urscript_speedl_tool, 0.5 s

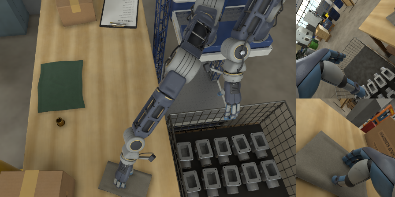R -60 1031 192, 5 100 -5, -49 -2 -87, 44, tips 13 11 105, 18 68 105, 3 67 105, -10 68 102. L 301 775 410, 0 100 0, -14 0 99, 81, tips 13 10 103, 18 -89 104, 3 -89 105, -11 -90 102. Camera 1049, 2 87 49, 100 -3 0

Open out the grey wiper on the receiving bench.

speedl(in_tool([-0.064, -0.093, -0.003, -0.01, 0.00, 0.16]), a=5) # right
rq_move(116) # right
set_thumb([-0.002, 0.001, 0.001]) # right
set_index([0.000, 0.000, 0.000]) # right
set_middle([0.000, 0.000, 0.000]) # right
set_ring([0.000, 0.000, 0.000]) # right
speedl(in_tool([0.108, 0.016, 0.035, 0.00, 0.00, 0.08]), a=5) # left
rq_move(0) # left
set_thumb([0.000, 0.000, 0.000]) # left
set_index([0.000, 0.000, 0.000]) # left
set_middle([0.000, 0.000, 0.000]) # left
set_ring([0.000, 0.000, 0.000]) # left
